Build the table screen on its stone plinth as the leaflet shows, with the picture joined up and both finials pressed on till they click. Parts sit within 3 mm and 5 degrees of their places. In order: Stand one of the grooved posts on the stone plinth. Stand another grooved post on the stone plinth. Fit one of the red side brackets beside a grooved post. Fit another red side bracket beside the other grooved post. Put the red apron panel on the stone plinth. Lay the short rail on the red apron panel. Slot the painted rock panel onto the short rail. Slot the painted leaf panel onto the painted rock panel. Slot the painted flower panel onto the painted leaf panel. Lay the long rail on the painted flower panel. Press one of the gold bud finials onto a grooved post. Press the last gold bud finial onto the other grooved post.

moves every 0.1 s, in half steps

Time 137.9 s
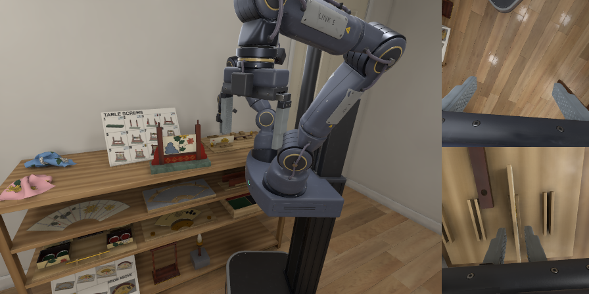C521 R507616612500600501544501410026e522503557 L516535352500600500572500431110e585492384

hold
hold
hold
R500522502
R501544504
R501554504
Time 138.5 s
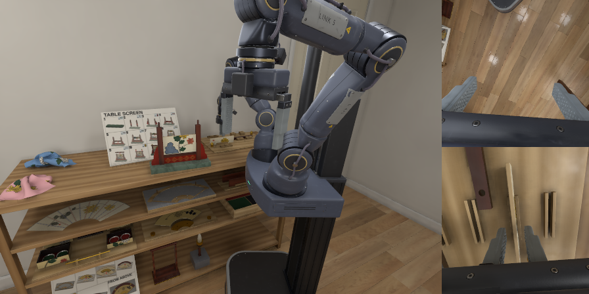C521 R507620612500600501544501410026e520506559 L516535352500600500572500431110e585492384

R500548502
R502536498e484522513
R502520498500498502500
hold
R502500500
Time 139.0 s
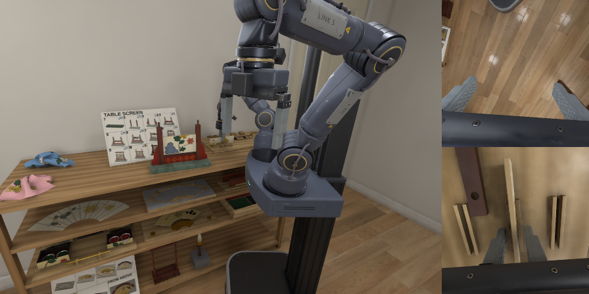C521 R507628613500600501544501410026e518510562 L516535352500600500572500431110e585492384

hold
R502500500500500500474
hold
R502498500
hold
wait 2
